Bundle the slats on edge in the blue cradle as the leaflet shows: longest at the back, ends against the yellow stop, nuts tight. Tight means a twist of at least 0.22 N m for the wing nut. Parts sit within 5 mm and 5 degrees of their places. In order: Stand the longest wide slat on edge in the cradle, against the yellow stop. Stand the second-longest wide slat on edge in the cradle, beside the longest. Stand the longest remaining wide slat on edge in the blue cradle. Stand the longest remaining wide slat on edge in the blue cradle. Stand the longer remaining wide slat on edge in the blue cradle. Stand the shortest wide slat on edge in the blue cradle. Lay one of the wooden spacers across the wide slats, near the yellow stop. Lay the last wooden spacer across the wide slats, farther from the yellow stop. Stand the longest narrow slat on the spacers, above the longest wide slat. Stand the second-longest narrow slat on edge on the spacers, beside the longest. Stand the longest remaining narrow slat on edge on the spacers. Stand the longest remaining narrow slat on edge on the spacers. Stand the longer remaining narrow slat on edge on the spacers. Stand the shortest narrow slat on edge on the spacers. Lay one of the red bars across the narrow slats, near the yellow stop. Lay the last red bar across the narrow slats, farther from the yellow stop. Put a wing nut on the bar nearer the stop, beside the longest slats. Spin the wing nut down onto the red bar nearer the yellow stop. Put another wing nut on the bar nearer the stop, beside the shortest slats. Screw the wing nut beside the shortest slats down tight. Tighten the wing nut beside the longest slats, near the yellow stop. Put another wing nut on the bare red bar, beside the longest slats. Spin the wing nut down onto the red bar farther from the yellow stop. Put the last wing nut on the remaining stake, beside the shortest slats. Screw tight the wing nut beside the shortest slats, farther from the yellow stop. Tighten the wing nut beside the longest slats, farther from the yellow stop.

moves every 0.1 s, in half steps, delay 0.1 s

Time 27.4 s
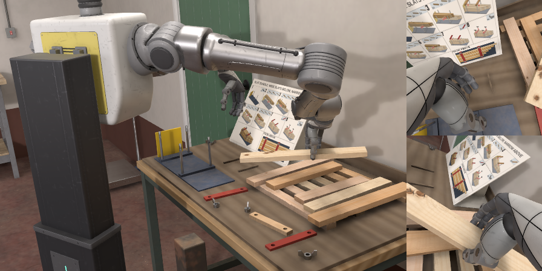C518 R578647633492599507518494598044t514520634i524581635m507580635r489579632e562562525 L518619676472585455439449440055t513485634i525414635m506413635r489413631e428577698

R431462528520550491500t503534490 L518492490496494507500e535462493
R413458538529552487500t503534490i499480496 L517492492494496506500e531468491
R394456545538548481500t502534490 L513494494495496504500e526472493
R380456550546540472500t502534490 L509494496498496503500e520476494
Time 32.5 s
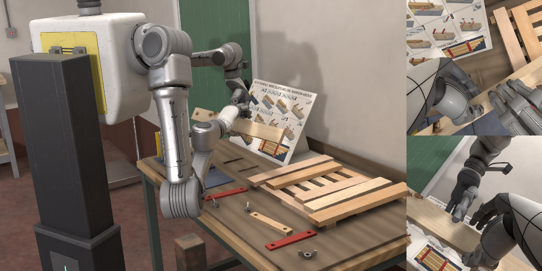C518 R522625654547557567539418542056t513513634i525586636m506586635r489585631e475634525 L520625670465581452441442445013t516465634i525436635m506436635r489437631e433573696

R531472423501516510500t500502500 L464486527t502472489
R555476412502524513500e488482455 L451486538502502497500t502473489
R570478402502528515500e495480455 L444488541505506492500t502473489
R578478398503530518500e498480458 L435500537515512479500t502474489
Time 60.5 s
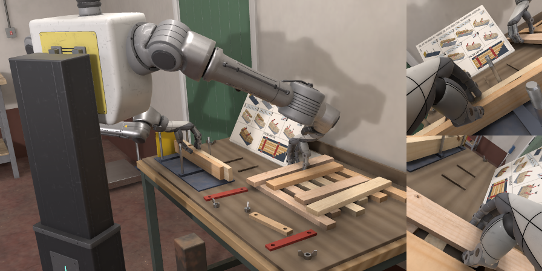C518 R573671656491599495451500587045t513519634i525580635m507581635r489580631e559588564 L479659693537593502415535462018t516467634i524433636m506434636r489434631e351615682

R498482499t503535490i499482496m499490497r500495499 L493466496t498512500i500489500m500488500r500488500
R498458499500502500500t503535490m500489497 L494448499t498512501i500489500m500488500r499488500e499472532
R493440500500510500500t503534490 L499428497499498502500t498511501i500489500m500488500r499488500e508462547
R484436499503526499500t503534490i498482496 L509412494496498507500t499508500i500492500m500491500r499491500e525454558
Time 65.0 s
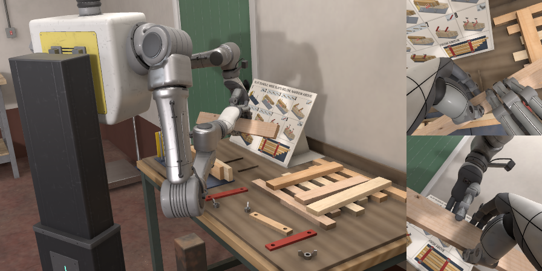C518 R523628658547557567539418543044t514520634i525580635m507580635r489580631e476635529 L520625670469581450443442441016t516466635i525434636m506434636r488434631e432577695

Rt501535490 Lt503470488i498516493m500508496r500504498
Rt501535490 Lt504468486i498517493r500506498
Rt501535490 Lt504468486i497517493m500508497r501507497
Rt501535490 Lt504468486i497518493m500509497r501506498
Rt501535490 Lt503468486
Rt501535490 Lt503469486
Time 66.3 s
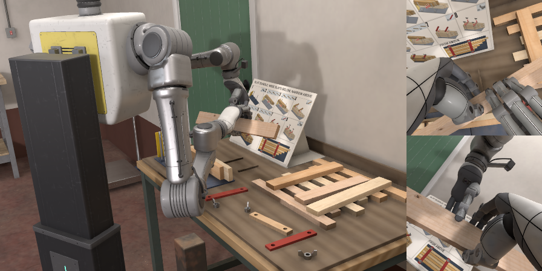C518 R523628658547557567539418542048t513517634i525581635m507582636r489582631e476635529 L520625670469581450443442442013t516464634i525435635m506435635r489436632e432577695

R495496497t500500499i500501500m500501500r500501500 Lt502478492
R494494494t500499500i500502500m500503500r500503500 Lt502478492
R489484479t499496500i500505500m500504500r500505500 Lt502478492
R489474460500502500500i500504500r500504500 L496496500t502478492
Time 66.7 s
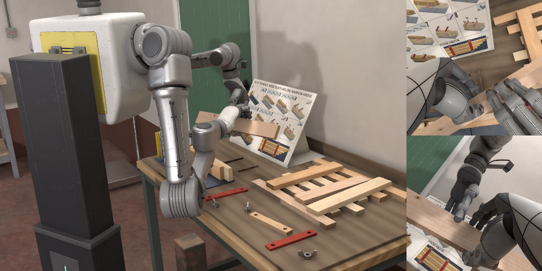C518 R523627657547557567539418542052t513516634i525584635m507584636r489584631e475635528 L520625670469581450443442441013t516464634i525435636m506435635r489436632e432577695

R511476441500512507500t500499500i500502500r500502500 L481490512t502478492i498513495
R541484427502524515500t500501500 L464486527t502478492
R570490418502534523500t500502500e473494483 L448486538502502497500t502478492
R588494411502544527500e492496490 L438488544507506493500t502477492
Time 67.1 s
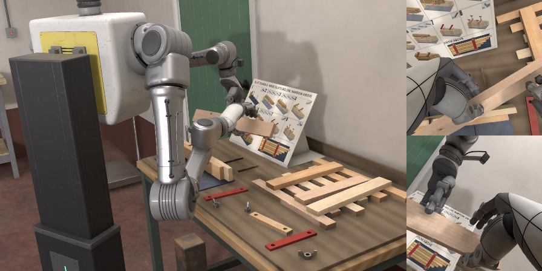C518 R531623642550561561553422535055t513515634i525586635m507586636r489586631e469632521 L514623674470582451442443441013t516464634i525435635m506435635r489436631e426578699

R597498405503548530500e519498493 L421498543514512481500t502477491
R600500404503550530500e520504505 L404512537523520470500t502477491
R599506406502554532500e510512530 L387522534530524462500t502477491
R595512411501558533500e522516544 L380524534531526461500t503476491i498513495m500506497
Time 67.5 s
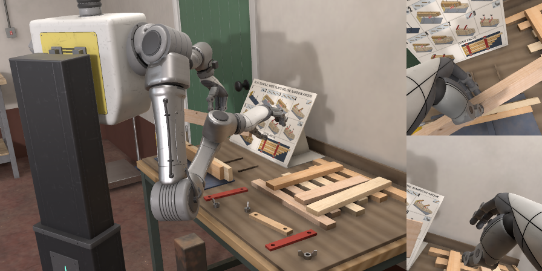C518 R552625622553572545577437511054t513516634i525586635m507586636r489586631e472632521 L496626683482593468426466442013t516464634i525435635m506435635r489436631e400583708

R593522419499558535500e546516552 L385524534530526462500t503475490i498514495
R589530428501558536500e550520567 L399522529526524466500t503475490
R584540437501560536500e562516571 L426518520519518477500t503474490m500507497
R579546445501560536500e564514580 L452512513511510486500t503474489i497515494
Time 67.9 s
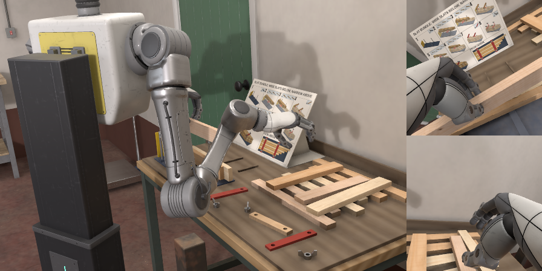C518 R570631606546585526588459476054t513516634i525586635m507586636r489586631e481635531 L476630690502599489413496451013t516464634i526435635m507435635r489436631e368589708

R574550452501560536500e557512594 L477506507504504493500t503474489
R569554458501558536500e552510603 L492502502501502498500t503474490
R565556460500558538500e556502603 Lt503474489r500505498
R565556460500558538500e564494598 Lt503473489i498516494
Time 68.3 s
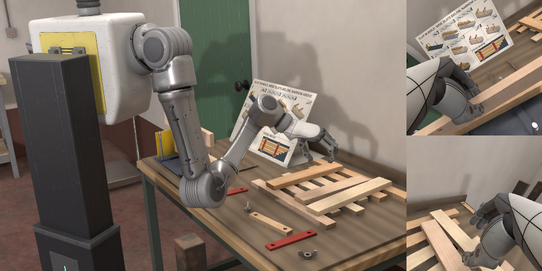C518 R584643597530595512579483441054t513516634i525586635m507586636r489586631e492637549 L473631692505599491412500453013t516464634i524435635m507435635r489436631e362590707

R563554459501556536500e570486588 Lt503473489
R559552461502552532500e571480575 Lt503473489
R543546473500538523500 Lt503474489i498515494
R524538484499522513500 Lt503474490
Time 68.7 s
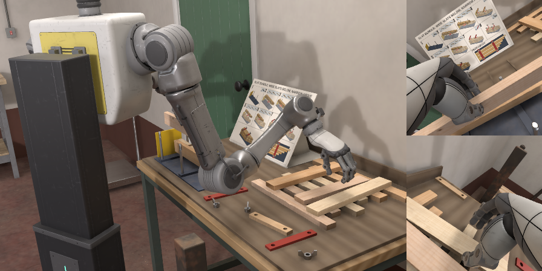C518 R595655589511599507556499417054t513516634i525586635m507586636r489586631e504634563 L473631692505599491412500453013t516464634i524435635m507435635r489436631e362590707

R508522491 Lt503474490
R500506496 Lt503474489
Lt503474490
Lt503474490
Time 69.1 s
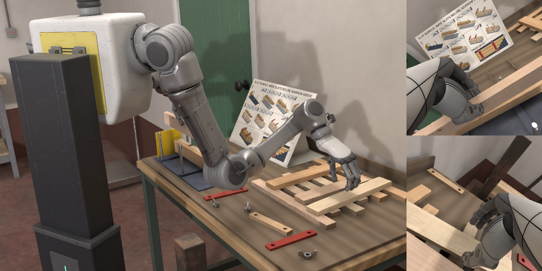C518 R596658588509599506553500415054t513516634i525586635m507586636r489586631e505634565 L473631691505599491412500453013t516464634i524435635m507435635r489436631e362590707

R498500499 Lt503474490
Lt503474490
Lt503474490
R498500499 L501498498t503474490i499515495
Lt503474490
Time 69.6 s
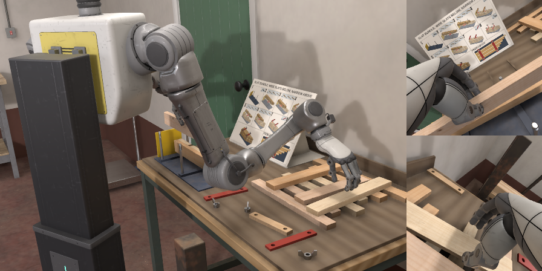C518 R596658588509599506553500415054t513516634i525586635m507586636r489586631e505634565 L473631692505599491412500453013t516464634i524435635m507435635r489436631e362590707

Lt503474490m499506498
Lt503475491i498514495
Lt503476491i497513495
R499508497 L497504501499502497500t503478492i498512495m500505498r500504498
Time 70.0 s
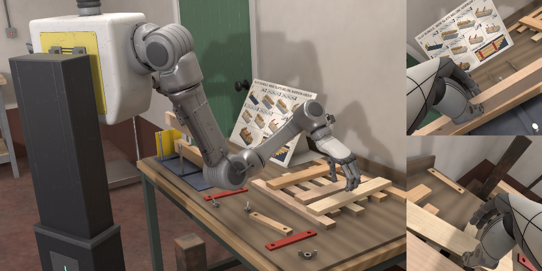C518 R596658588509599506553500415054t513516634i525586635m507586636r489586631e505634565 L474631692505599491412500453013t516464634i526435636m506435635r489436631e363590707

R498530496500502500500 L496518502496506495500t503479492
R498544496 L495534504494506494500t503479493
R498540499 L496546502t503477492i498513496
R498530499 L498554503t503474490i497514495m500506498
